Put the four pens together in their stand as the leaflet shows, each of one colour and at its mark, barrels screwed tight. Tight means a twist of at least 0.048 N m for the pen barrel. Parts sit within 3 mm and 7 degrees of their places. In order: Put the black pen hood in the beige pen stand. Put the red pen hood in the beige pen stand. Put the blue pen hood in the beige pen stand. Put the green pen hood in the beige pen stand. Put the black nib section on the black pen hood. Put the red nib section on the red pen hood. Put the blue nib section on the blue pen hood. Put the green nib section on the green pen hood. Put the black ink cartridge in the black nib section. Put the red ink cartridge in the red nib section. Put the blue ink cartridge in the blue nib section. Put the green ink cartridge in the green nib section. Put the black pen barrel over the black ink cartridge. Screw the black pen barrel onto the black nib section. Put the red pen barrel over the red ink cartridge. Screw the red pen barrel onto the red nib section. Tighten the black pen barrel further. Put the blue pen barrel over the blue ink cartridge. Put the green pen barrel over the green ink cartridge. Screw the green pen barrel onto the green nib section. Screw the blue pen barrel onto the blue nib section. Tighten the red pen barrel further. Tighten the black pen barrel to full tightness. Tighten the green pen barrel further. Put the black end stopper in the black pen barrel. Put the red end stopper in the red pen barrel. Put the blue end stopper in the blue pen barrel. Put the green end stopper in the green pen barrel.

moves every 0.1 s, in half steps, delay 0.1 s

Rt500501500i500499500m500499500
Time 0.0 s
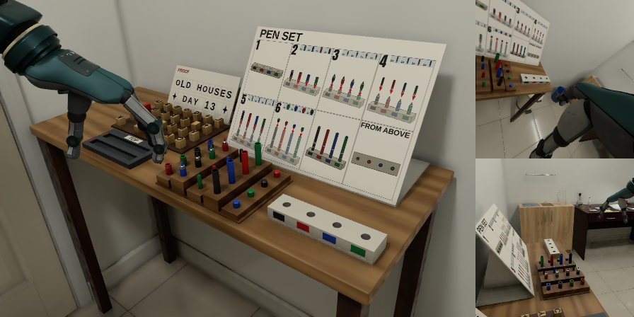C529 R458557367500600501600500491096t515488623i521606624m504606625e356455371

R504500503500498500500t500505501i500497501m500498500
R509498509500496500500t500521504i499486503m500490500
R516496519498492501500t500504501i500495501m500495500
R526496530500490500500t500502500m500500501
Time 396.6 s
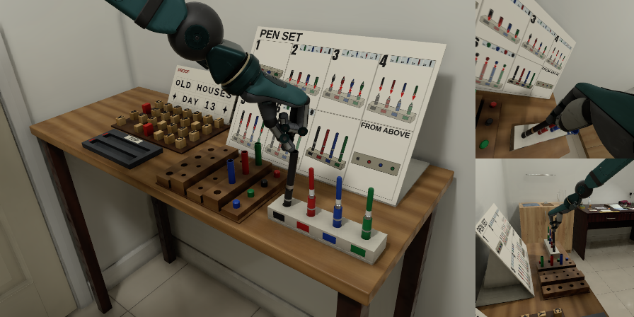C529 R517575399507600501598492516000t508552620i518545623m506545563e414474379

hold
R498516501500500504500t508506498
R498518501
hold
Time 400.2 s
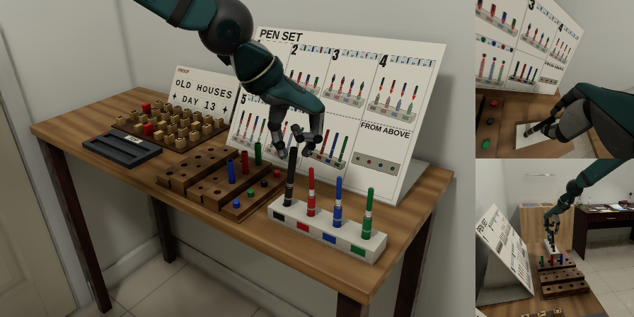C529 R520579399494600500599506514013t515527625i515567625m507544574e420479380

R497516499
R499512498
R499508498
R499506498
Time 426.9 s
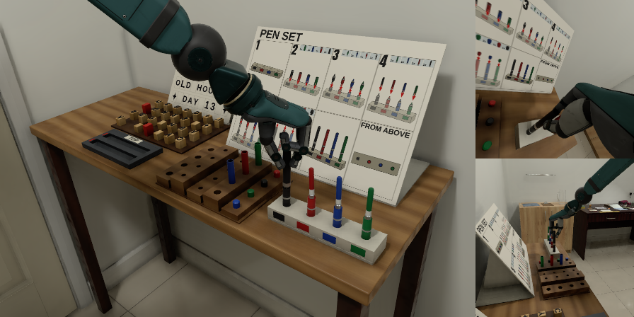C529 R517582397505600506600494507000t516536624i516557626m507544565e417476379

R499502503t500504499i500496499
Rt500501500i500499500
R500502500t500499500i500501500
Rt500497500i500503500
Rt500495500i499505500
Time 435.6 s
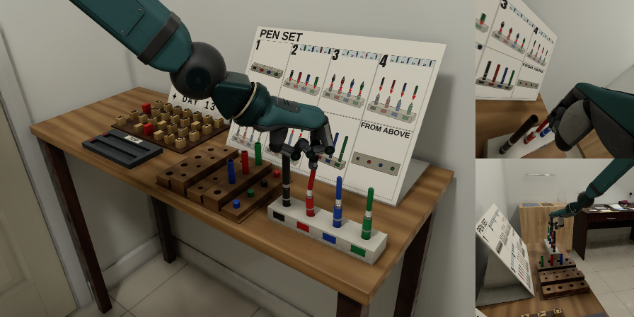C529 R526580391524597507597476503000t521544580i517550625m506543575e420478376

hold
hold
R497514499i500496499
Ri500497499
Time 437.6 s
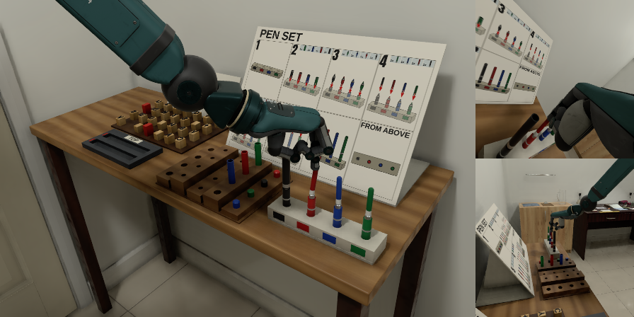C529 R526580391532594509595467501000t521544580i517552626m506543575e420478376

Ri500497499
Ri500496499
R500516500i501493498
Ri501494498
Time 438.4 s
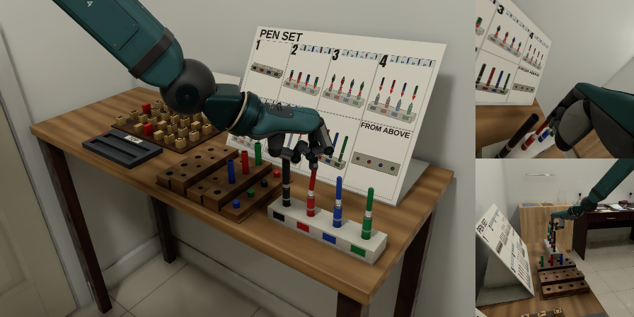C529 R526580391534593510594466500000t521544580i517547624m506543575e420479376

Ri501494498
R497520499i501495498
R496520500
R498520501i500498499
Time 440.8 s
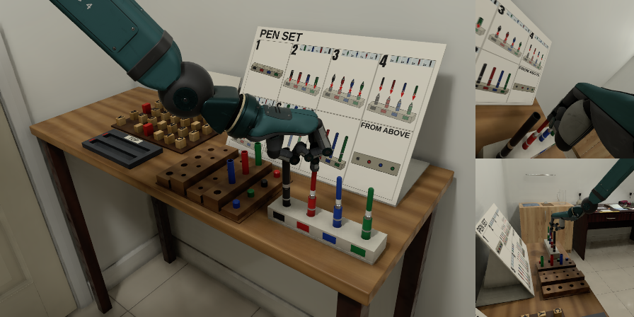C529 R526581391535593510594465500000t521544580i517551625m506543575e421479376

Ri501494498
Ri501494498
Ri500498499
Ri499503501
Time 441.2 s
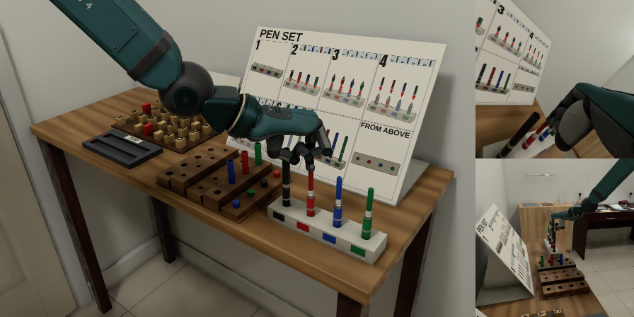C529 R526581391535593510594465500000t521543580i518544623m506543575e421479376

hold
Ri499504501
Ri499502501
hold
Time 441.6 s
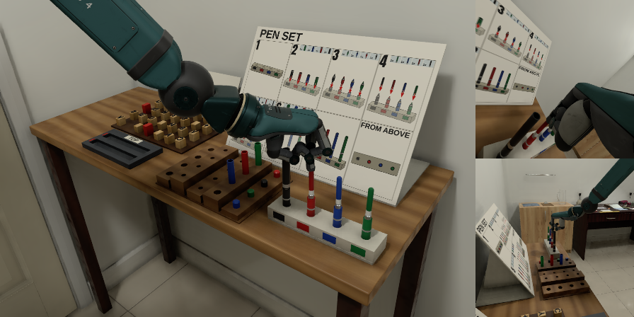C529 R526581391535593510594465500000t521543580i518545624m506543575e420479376

R500530500
R499528498i499503501
R499526498
R498524496
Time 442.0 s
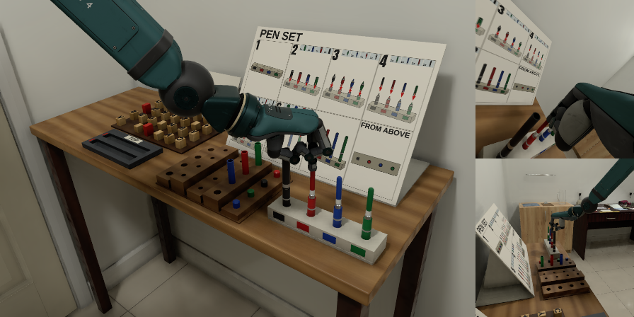C529 R526581391534593510594465500000t521544580i517549625m506543575e420479376

R501522497
R501518497i500499500
R501516497
R499514498499500503500i500498499
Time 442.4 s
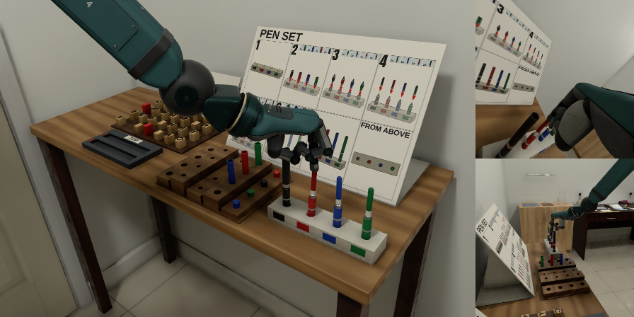C529 R526581390534594510594466500000t521544580i517550625m506543575e420479376

R499514498
Ri500498499
Ri500498499
hold
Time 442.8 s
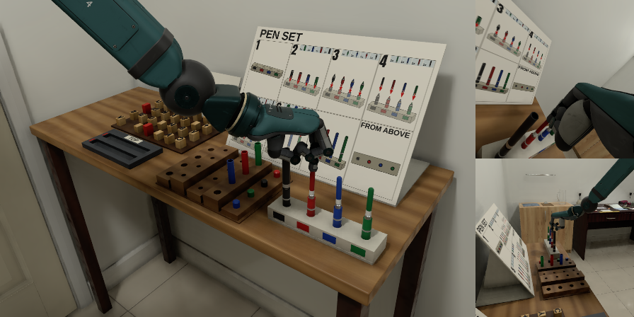C529 R526581390534594510594466500000t521544580i517547624m506543575e420479376

hold
Ri500500501
hold
hold
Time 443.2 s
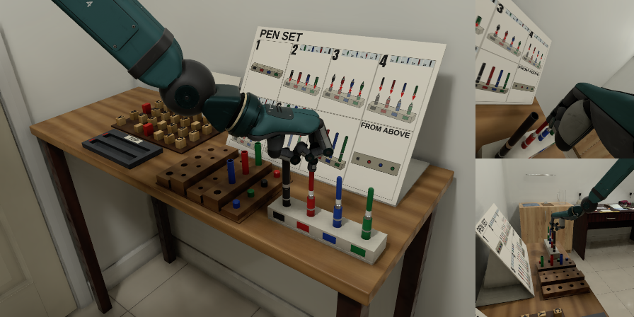C529 R526581390534594510594466500000t521544580i518546624m506543575e420478376

R498512501i500499500
R498510501
R498508501i499501500
R499504503i499503501
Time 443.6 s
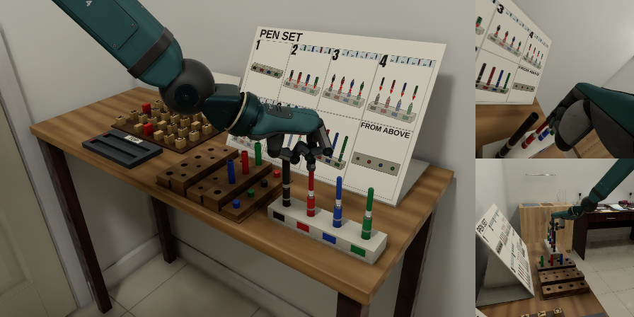C529 R526580390534594510594466500000t521544580i518546624m506543575e420478376

R499502503
R498500501
R499494498
R500488500499500503500
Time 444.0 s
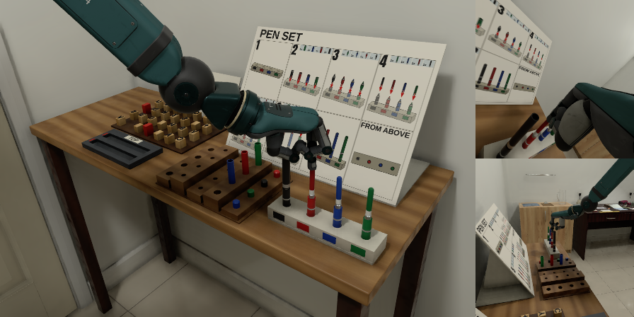C529 R525580390533594510594467500000t521544580i517548625m506543575e419478376

R501482502497498508500
R500480504494496514500
R501478506493494517500
R499478507494494519500i500499500
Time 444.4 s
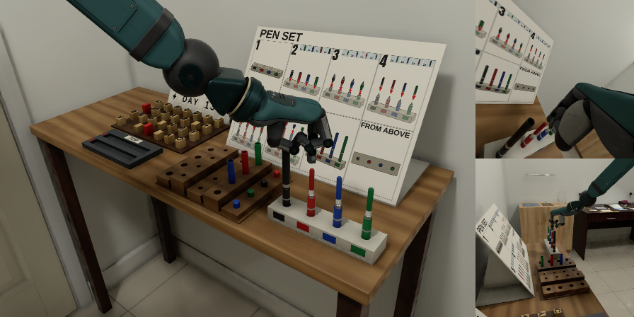C529 R525576391526596507596473503000t521544580i517548625m506543575e418476376

R501478506492494520500
R501480506492494520500
R500480504494494519500
R500482504493494517500
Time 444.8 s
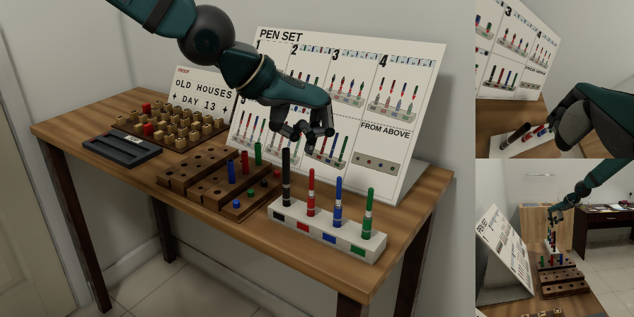C529 R525572392513599503599487508000t521544580i517548624m506543575e417475377

R501488502496496511500
R501496502498498505500
hold
hold
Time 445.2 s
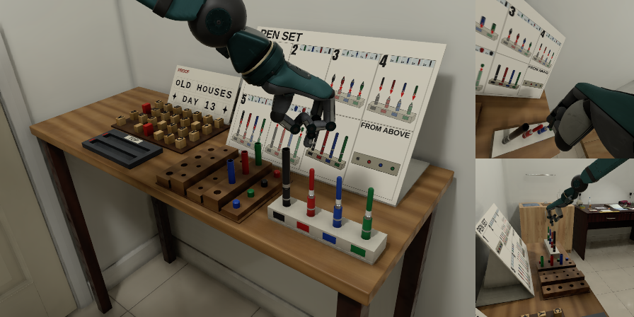C529 R525570393506600501599494511000t521544580i517548624m506543575e417476377

Ri500501500
Rt500501507i499509503m500500504
Rt498494527i500527505m499503519
Rt496470542i502544503m499524541
Rt495447534i504543499m500555544
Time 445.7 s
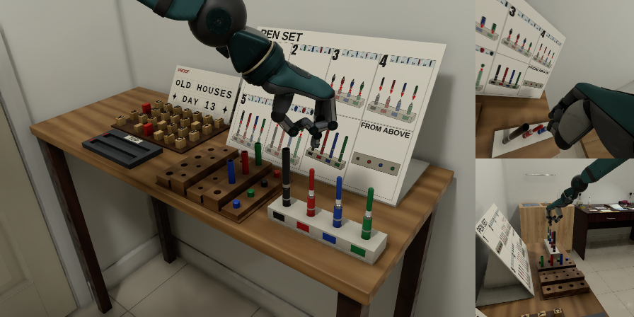C529 R525570393506600501599494511000t520542599i517566629m505544588e417476377

Ri503529496m501552528
Rt498471501i505514497m501534508
Rt499488498i504508498m501517500
hold
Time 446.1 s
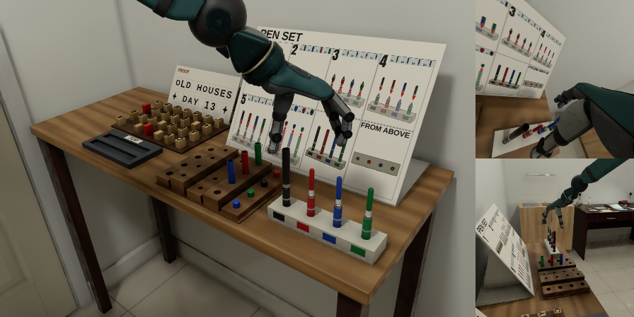C529 R525570393506600501599494511096t515490624i522603625m506599626e417476377

Rt500502500i501499500m500501499
R496500502t500514501i500488501m500489500
R492502506t500517501m500488500
R486504511500498500500t500514500i500492499m500488500
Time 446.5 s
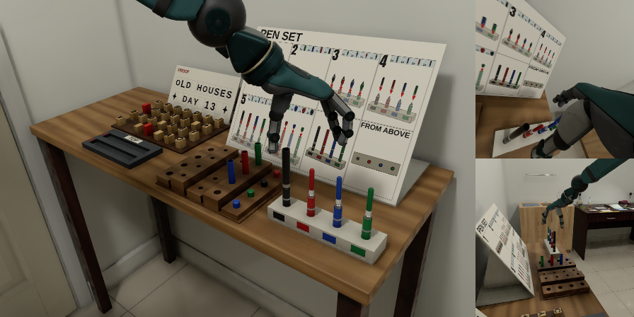C529 R524570393506600501599494511085t515497624i523596627m506598625e417476377

R478506519500496500500t500512500i500492499m500488500
R476506523500496500500t500514500i500490500m500488500
R474506524500496500500t500515500i500488500m500488500
R479504521500496500500t500512500i500489500m500488500
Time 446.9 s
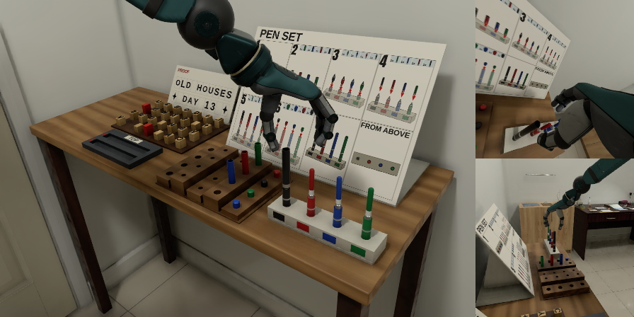C529 R520571397506600501599494513054t515515624i523584626m506583625e415474378

R486504516500496500500t500509500i500489500m500488500
R491504509t500508500i500488500m500489500
Rt500502500i500493500m500495500
Rt500502500i500494500m500496500
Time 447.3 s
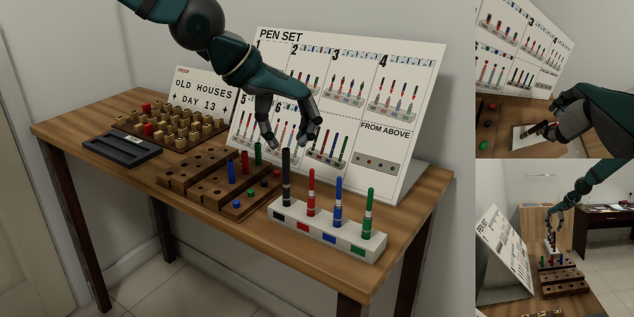C529 R517572399506600501599494516028t515526624i523570626m506568625e413473379

Rt500503499i500498499m500498499
Rt501514496i500493498m500493497
Rt500505499i500496499m500497499
Rt501512496i499493498m500494498
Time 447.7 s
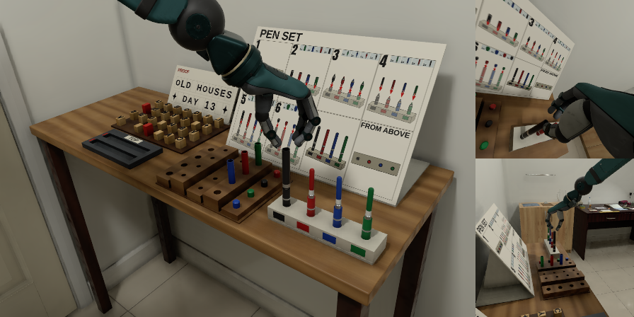C529 R517572399506600501599494515014t516534622i523564624m506563624e413473379

Rt500499501i500501501m500500501
Rt499491503i501505502m500505502
R497502499t499486503i501509502m500509502
R496506500
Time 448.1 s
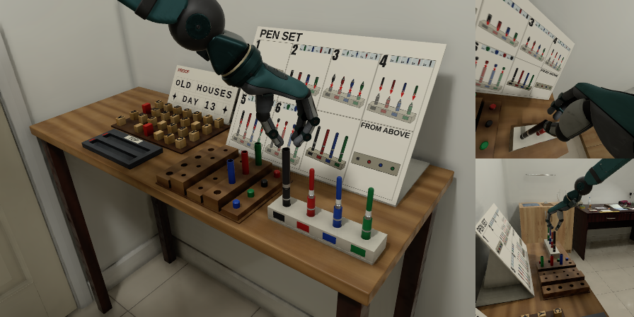C529 R517572399506600501599494515018t515531624i524565625m506564625e413473379

R496508500i500503500
R496512500
R497516499
R498522501
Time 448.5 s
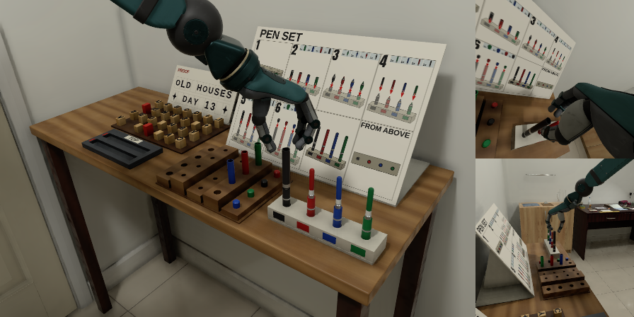C529 R516574399506600501599494516030t515525624i524569626m506569625e413473379

R500524500
R500524500
R499520498
R499518498
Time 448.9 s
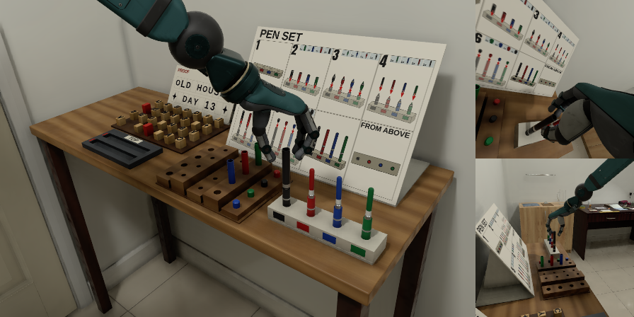C529 R516579399506600501599494516030t515524624i524569626m506569625e415475379

R500516500
R500512500
R500506500
hold
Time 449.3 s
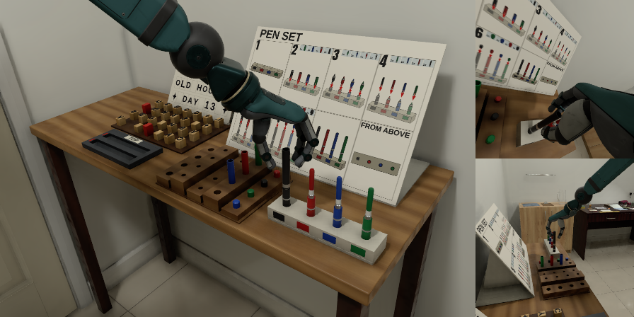C529 R516582399506600501599494515030t515524624i524569626m506569625e417476380

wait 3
Rt500505500i500494500m500495500
hold
Rt500505500i500494500m500495500
Rt500504500i500494500m500495500
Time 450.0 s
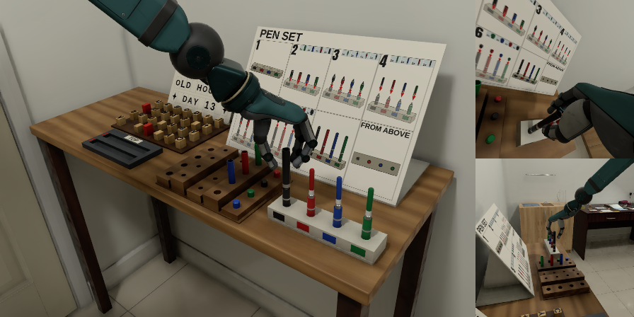C529 R516582399506600501599494515020t515529624i524563626m506565625e417476380

Rt500504500i500494500m500495500
Rt500504500i500493500m500495500
Rt500504500i500493500m500495500
Rt500504500i500493499m500495500
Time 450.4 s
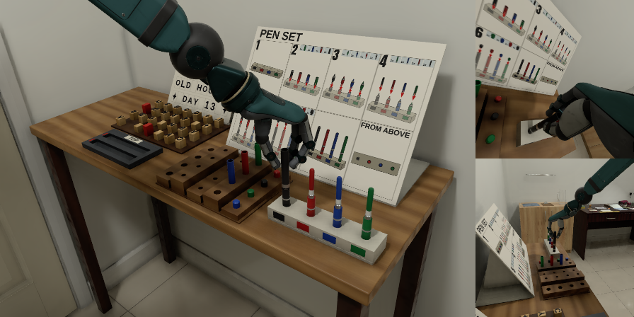C529 R516582399506600501599494515009t515534624i524556626m506559625e417476380

Rt500504500m500495500
Rt500502499m500499499
Rt501508498i499497499m500497498
Rt501513496i498495498m500495497
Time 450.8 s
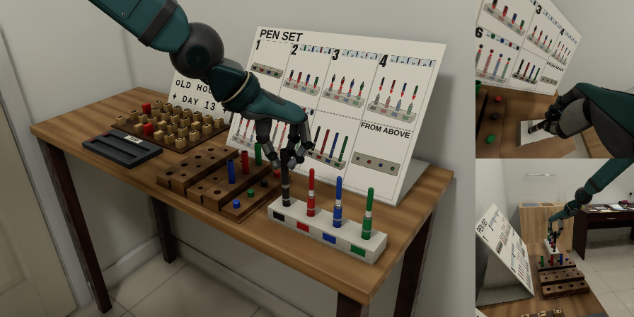C529 R516582399506600501599494515006t515534625i525553626m506557626e417476380

Rt501513496i498494498m500494497
Rt501513496i498493498m500493497
hold
hold
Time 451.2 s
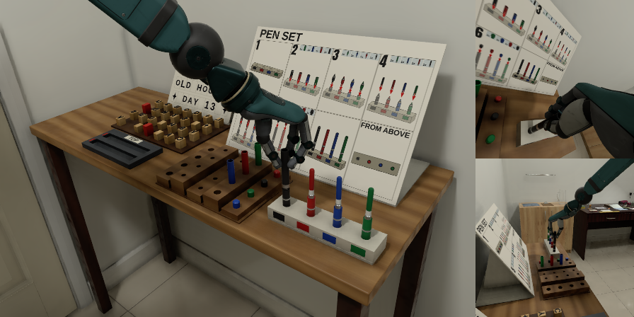C529 R516582399506600501599494515003t515536624i524552626m507557625e417476380

hold
hold
R503500510492488502500
R504502518485478501500
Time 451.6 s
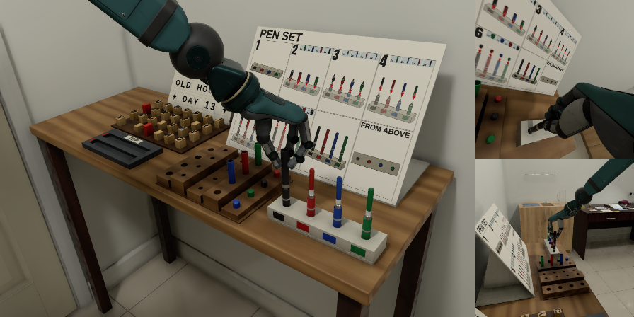C529 R516582399506600501599494516003t515536624i524551626m507557625e417476380

R504504522481474502500
R501504520482474504500
R501504520481472507500
R504504518482476509500
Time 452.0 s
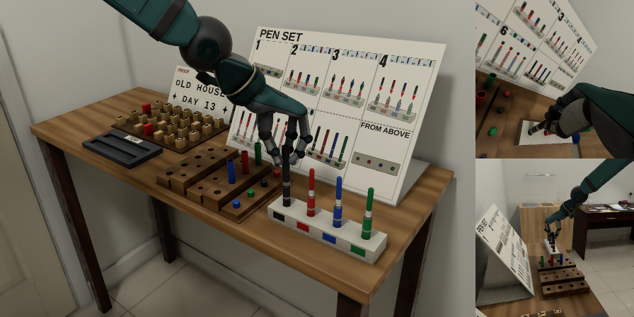C529 R516582403505599488594499535003t515536624i524551626m507557625e418477382

R514504511490490516500
R521502501499506521500
R523502493507520519500
R523500487511526514500t501514495i499497499
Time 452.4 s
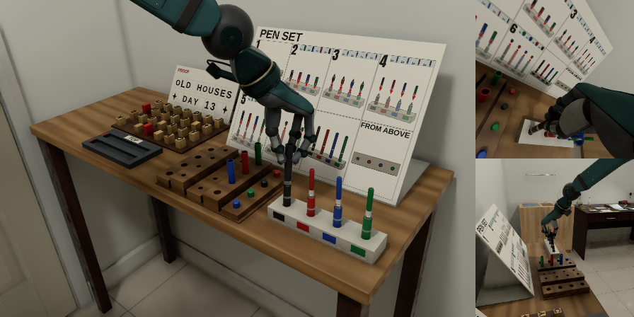C529 R519583404494598483591512539003t515535625i523550625m507556625e422481383

R519500484512530512500
R516502483512530507500
R511502481513532505500
R506500479514530502500
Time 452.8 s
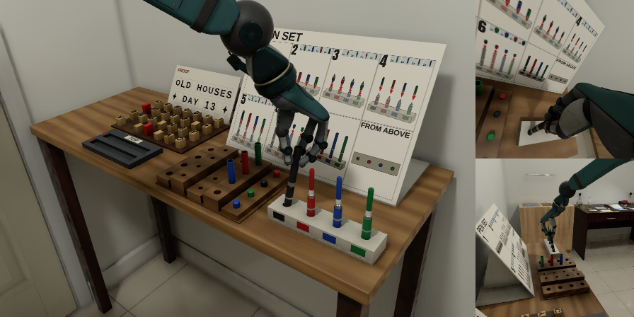C529 R522583401484599494596517521003t515535624i523550625m507556625e425485382

R504502485509520500500
hold
hold
hold
hold
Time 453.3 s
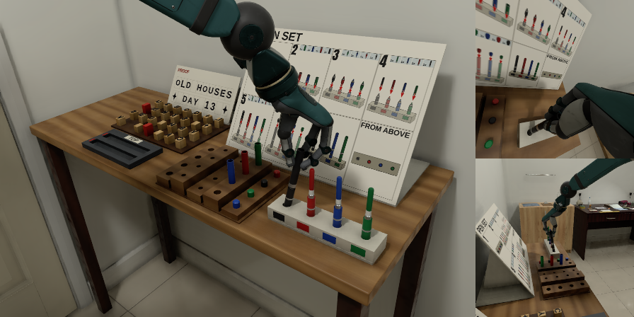C529 R522583399483599501598516510003t515535624i523550625m507556625e426485381

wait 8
Ri500498499m499493497
hold
hold
hold
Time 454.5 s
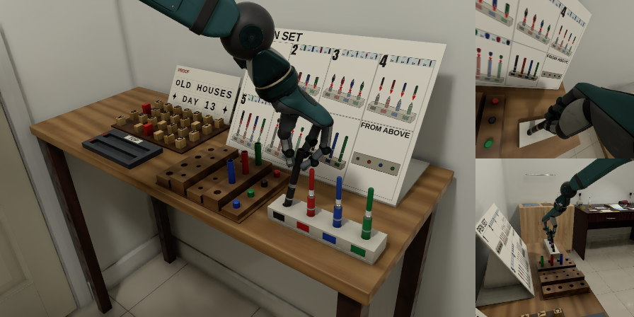C529 R522583399483599501598516510003t516536624i524551625m506556625e426485380

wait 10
R502500499
R503498501
hold
R502498499
hold
